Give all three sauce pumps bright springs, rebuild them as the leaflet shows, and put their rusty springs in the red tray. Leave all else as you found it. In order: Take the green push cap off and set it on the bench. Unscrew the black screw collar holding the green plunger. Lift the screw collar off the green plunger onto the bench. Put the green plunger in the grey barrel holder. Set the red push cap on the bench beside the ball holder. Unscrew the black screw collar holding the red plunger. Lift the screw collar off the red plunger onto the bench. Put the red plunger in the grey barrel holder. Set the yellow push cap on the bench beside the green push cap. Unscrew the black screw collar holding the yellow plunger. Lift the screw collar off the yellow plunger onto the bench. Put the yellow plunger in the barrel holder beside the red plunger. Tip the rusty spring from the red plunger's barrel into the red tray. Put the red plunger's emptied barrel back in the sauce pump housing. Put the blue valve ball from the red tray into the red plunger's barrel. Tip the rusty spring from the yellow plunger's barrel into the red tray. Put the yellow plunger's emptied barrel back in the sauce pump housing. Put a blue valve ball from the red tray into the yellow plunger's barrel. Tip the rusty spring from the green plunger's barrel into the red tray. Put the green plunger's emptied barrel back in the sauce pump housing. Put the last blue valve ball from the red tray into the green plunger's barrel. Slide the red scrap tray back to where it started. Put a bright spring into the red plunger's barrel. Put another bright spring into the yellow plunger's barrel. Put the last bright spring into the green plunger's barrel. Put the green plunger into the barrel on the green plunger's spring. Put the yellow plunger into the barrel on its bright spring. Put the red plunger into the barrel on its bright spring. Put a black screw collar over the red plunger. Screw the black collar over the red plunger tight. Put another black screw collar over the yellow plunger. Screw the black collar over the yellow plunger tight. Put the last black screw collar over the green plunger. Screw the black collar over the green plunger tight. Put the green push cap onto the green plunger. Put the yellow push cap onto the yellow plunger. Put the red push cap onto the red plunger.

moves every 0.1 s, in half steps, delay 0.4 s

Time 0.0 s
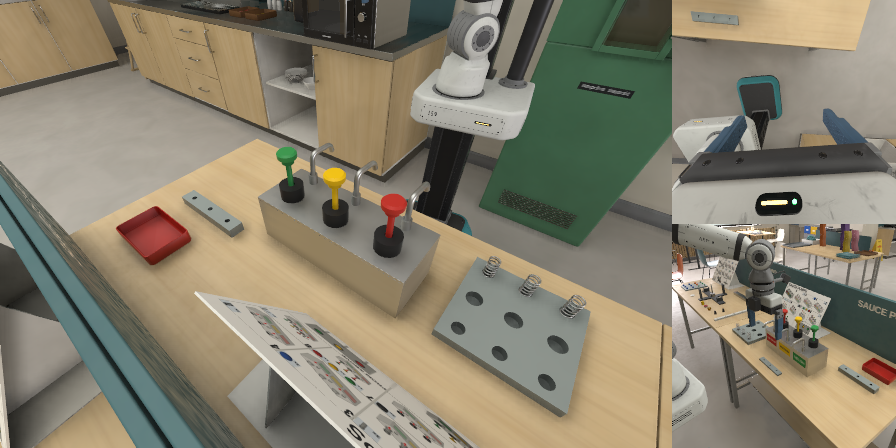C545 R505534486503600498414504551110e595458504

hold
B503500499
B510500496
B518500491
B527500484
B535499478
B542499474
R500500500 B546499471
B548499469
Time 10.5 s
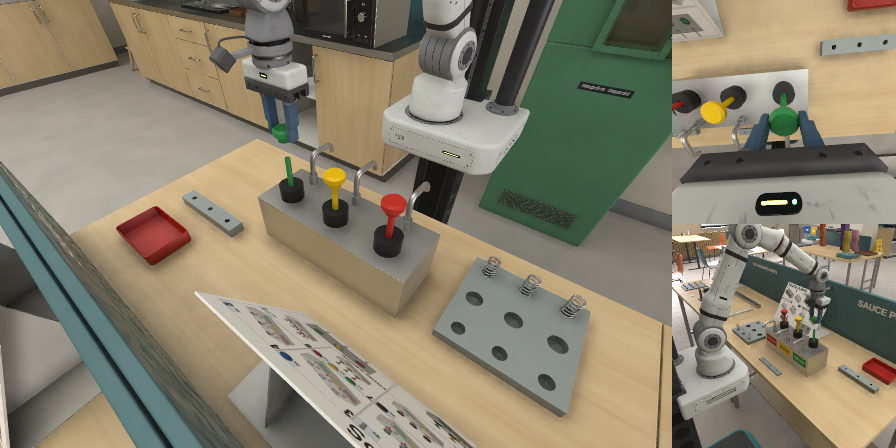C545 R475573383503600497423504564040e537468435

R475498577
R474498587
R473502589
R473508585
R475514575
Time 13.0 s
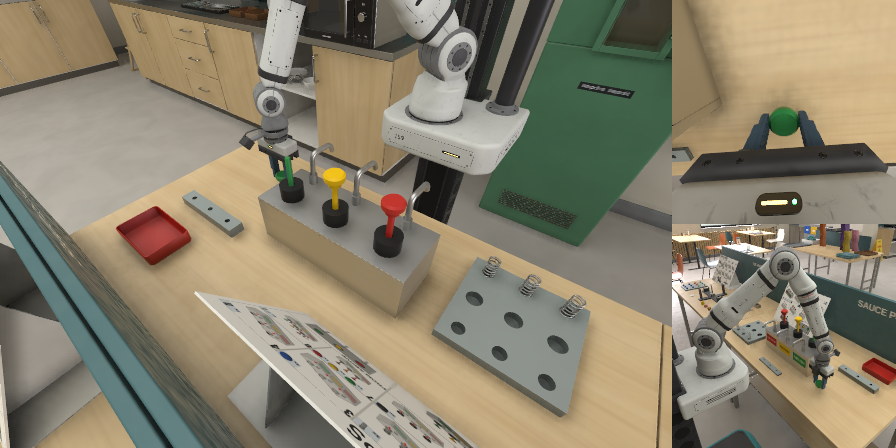C545 R460634431503600497423504564040e499491442

R500510500
hold
hold
hold
R500498500500500500532
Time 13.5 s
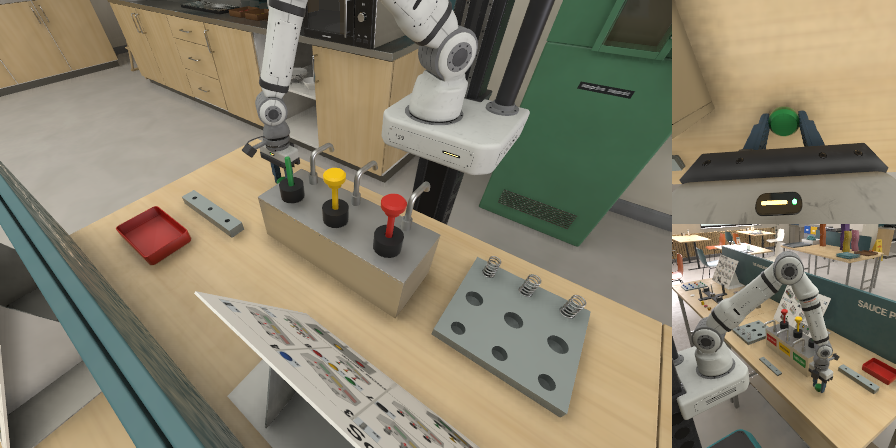C545 R460638431503600497423504564040e497494442

hold
hold
hold
hold
hold
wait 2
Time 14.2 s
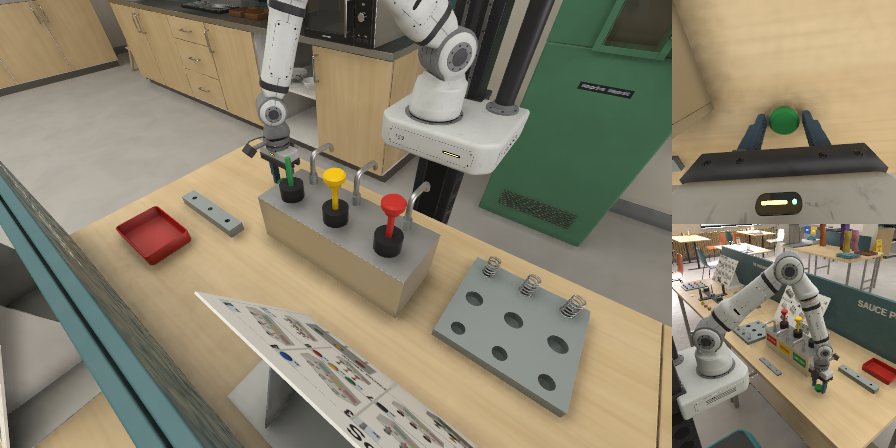C545 R460638431503600497423504564056e497494442

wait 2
R500482500
R500460500
R502438499
R504424498
R502412499
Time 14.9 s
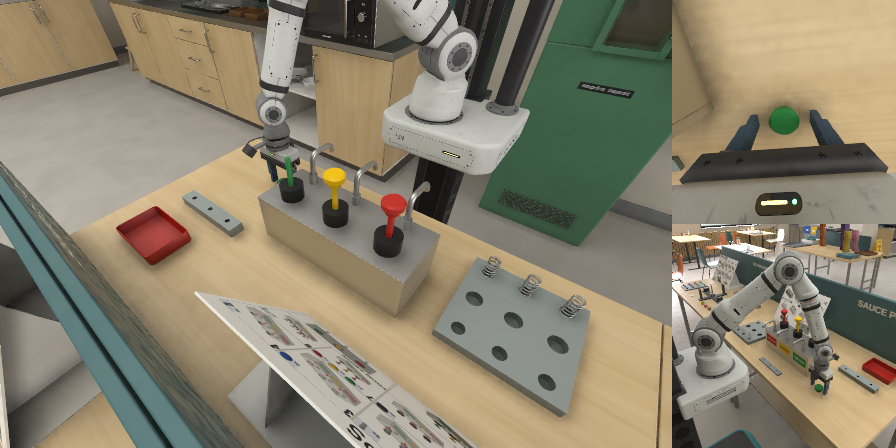C545 R460637431503600497423504564072e498493442

R502404499
R500402500
R499402498
R500408496
R501414493500502500500
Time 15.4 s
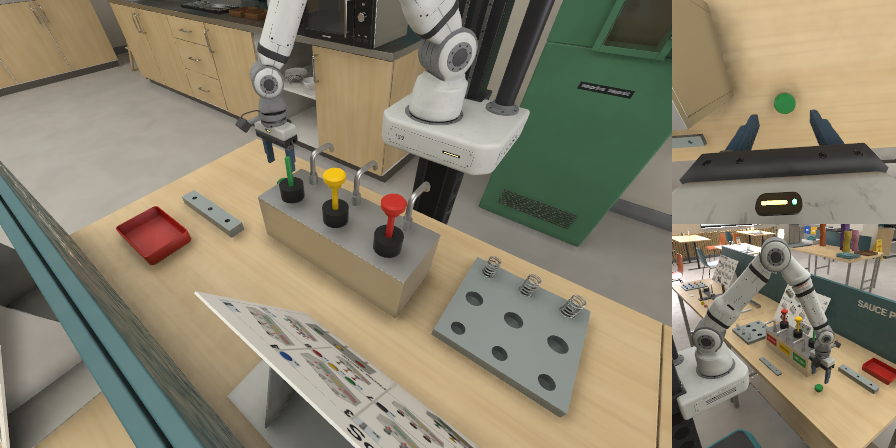C545 R460618430503600497423504564072e507483445

R504424485
R505434475500504500500
R511444463
R515454453499506498500
R519464444499508498500
